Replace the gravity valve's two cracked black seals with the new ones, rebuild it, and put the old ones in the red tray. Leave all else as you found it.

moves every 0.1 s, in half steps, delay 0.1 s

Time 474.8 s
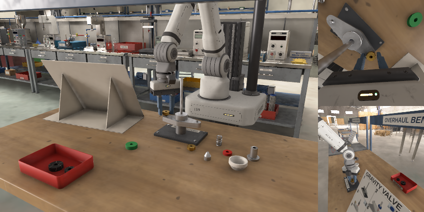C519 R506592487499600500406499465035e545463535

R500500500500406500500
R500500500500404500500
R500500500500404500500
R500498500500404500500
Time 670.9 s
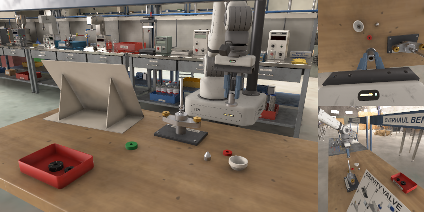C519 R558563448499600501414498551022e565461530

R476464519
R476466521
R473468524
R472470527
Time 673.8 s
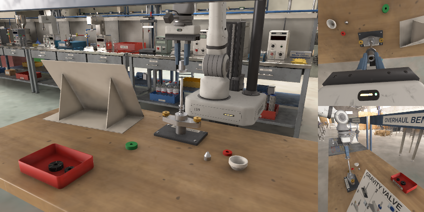C519 R521543478499600501414498551022e563456556

R500502500
R500504500
R500508500
R500508500
R500508500
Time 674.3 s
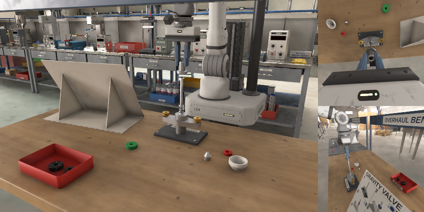C519 R521544478499600501414498551022e563456556

R501506502
R501506502
R500506500
R500506500
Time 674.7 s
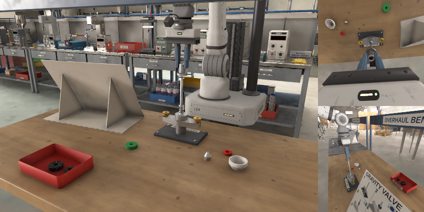C519 R521546479499600501414498551022e563456555

R500506500
R500506500
R500506500
R500506500
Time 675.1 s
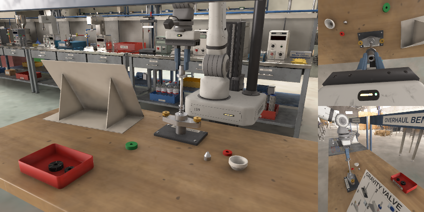C519 R521547478499600501414498551022e563456555

R500504500
R500504500
R500504500
R500504500
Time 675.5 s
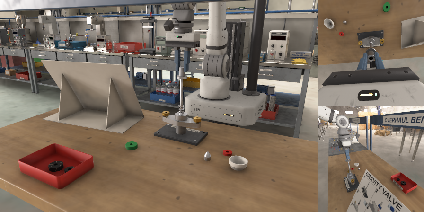C519 R521549478499600501414498551022e562456554

R501504502
R501504502
R500504500
R500506500
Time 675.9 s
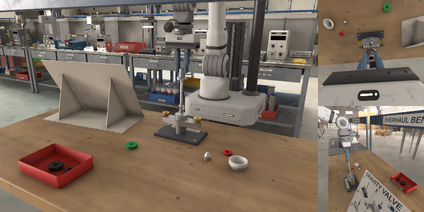C519 R521550478498600501414498551022e562456554

R500506500
R501504502
R501504502
R501504502
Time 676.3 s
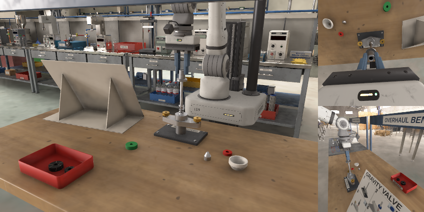C519 R521551478498600501414498551022e562456554

R501506502
R501506502
R500504500
R500504500
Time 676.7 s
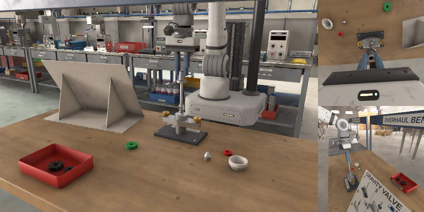C519 R521552478498600501414498551022e562456553

R500504500
R500506500
R500504500
R500504500
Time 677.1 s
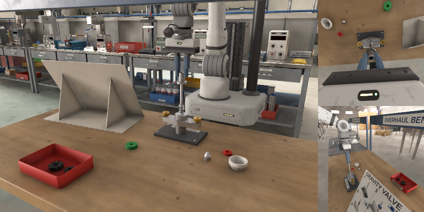C519 R521554478499600501414498551022e562456553

hold
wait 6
R501500502
R501506502
R500510500
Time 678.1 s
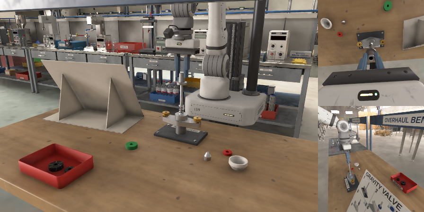C519 R521554478499600501414498551022e561456552

R500496500
hold
hold
hold
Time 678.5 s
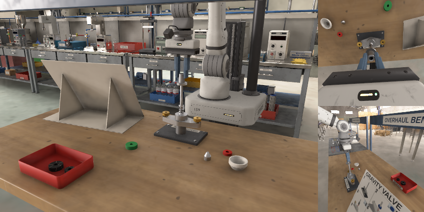C519 R521554478499600501414498551022e561456552

hold
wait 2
R500502500
hold
R501504502
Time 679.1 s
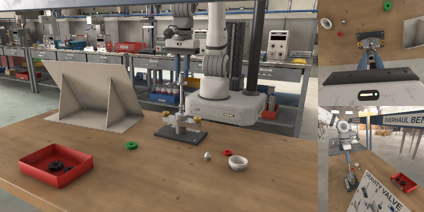C519 R521554478499600501414498551022e561456552

R501506502
R500510500
R500510500
R501510502
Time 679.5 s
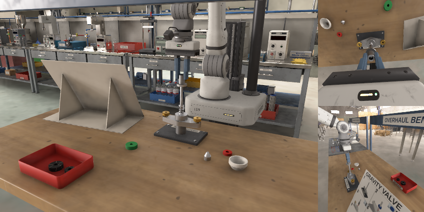C519 R521556478498600501414498551022e561456552

R501508502
R501510502
R501510502
R501510502
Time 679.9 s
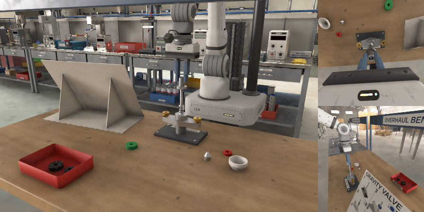C519 R521558478498600501414498551022e561456551

R501510502
R501510502
R501510502
R501510502
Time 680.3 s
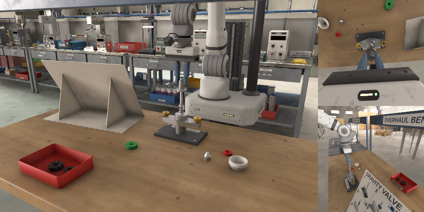C519 R521560479498600501414498551022e560457550

R500510500
R500508500
R500508500
R500508500
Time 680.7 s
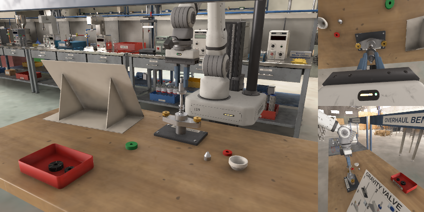C519 R521563479499600501414498551022e559457549

R500510500
R500508500
R501508502
R501508502
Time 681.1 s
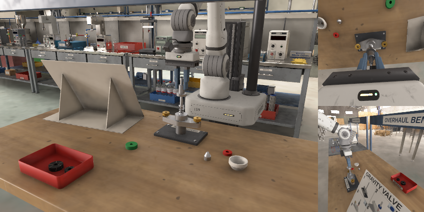C519 R521565478499600501414498551022e559457548

R500510500
R500510500
R500508500
R501508502
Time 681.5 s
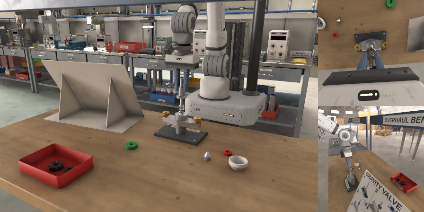C519 R521567478499600501414498551022e558457547

R501508502
R500508500
R501506502
R501506502
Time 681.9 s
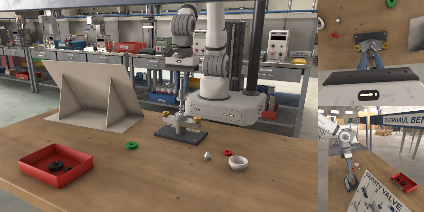C519 R521569479499600501414498551022e558457546

R501506502
R501506502
R500506500
R501506502
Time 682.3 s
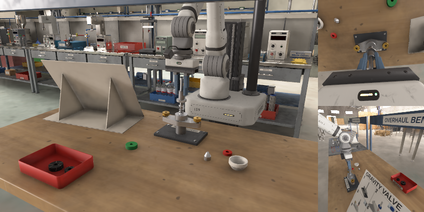C519 R521570479498600501414498551022e558458545

R501506502
R501506502
R500506500
R500498500
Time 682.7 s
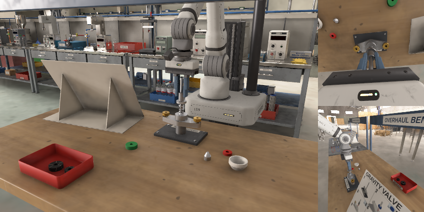C519 R521572479498600501414498551022e557458545

hold
hold
hold
hold
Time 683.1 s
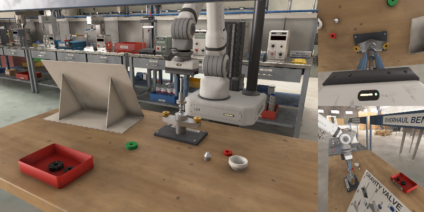C519 R521572479499600501414498551022e557458545

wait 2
R501500502
hold
R501502502
hold
R501504502
hold
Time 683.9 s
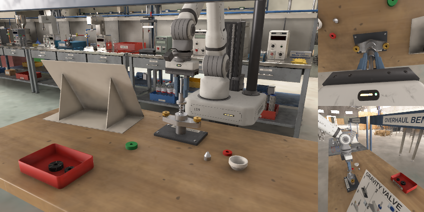C519 R521572479498600501414498551022e557458545

R500498500
hold
hold
hold
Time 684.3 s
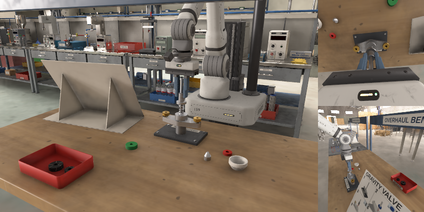C519 R521572479499600501414498551022e557458544

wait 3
R501500502
hold
R501502502
hold
R501502502
R501502502
hold
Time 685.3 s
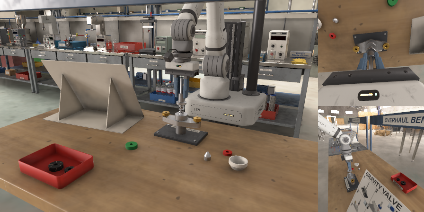C519 R521573479499600501414498551022e557458544

R501502502
R501502502
R501504502
hold
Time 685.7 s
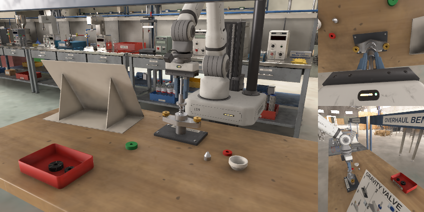C519 R521573479499600501414498551022e557458544

hold
hold
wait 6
R501498502500500500522
hold
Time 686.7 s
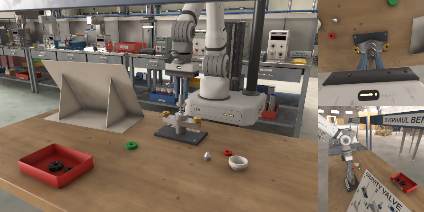C519 R521574479499600501414498551022e557458544

hold
hold
hold
hold
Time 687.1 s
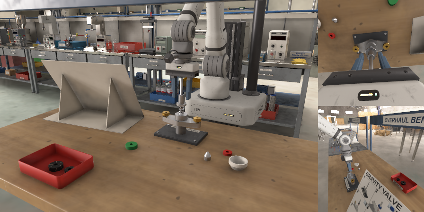C519 R521574479499600501414498551044e557458544

R500500500
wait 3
R500490500
R500480500
R500466500
R500456500
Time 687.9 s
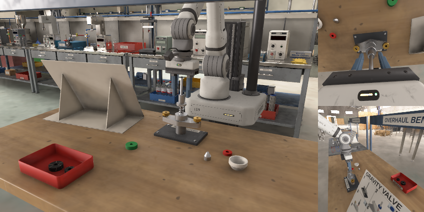C519 R521571479499600501414498551044e557458545

R500448500
R500444500
R500442500
R500440500
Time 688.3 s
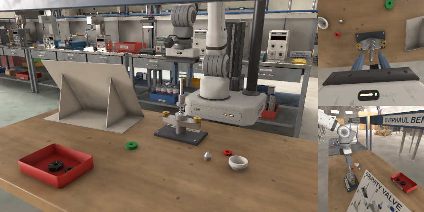C519 R521560479498600501414498551044e560457550

R505442494
R513448486
R530478470
R543512453
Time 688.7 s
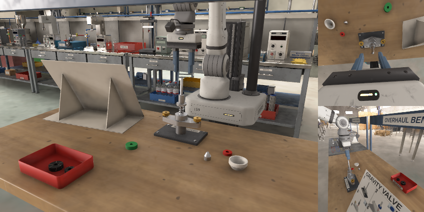C519 R523549477498600501414498551044e562456554

R549532444
R549538444
R550536446
R550538446499500498500
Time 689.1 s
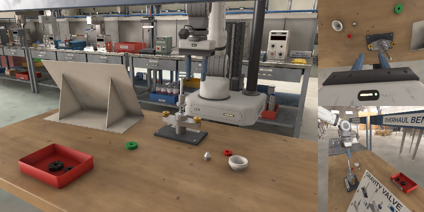C519 R533555466498600502414498551044e561457546

R548544447
R545552452
R541558457
R535562463
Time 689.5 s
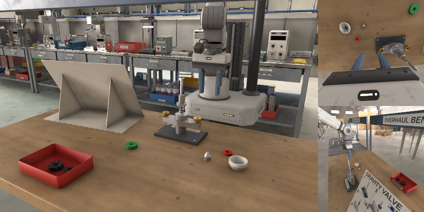C519 R543565455499600502414498551044e561460535

R534564464
R532564466
R534566464
R532566466
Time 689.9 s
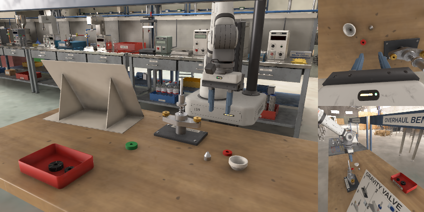C519 R550578448499600501414498551044e561464524

R528566471
R523564477
R514558485
R507550493
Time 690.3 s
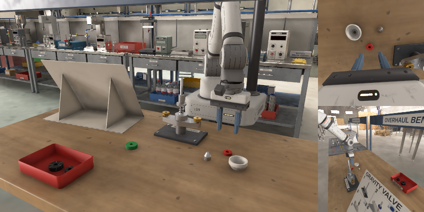C519 R556592442499600502414498551044e563470512

R503544498
R500538500
R500530500
R499520503
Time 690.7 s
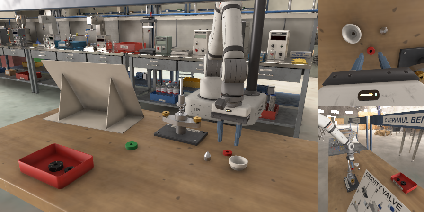C519 R556601441499600501414498551044e562474506

R501510502
hold
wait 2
R500502500
R500506500
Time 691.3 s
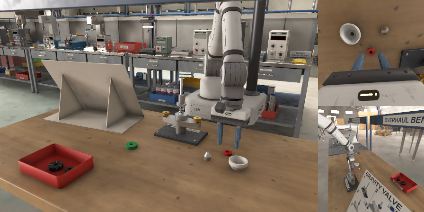C519 R556603441499600501414499551044e562476505

R500510500
R500512500
R500514500
R500514500
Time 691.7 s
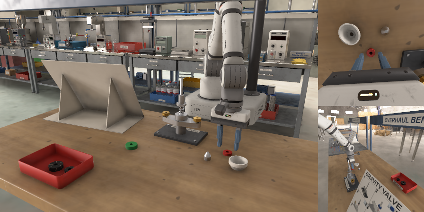C519 R556605441499600501414499551044e562476503

R500514500
R501514502
R501512502
R500512500
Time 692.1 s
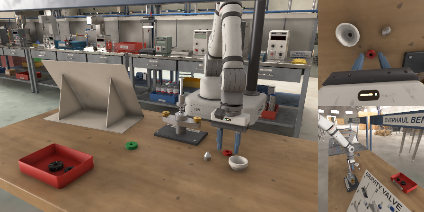C519 R557608441499600501414499551044e562478502

R499510498
R500508500
hold
hold
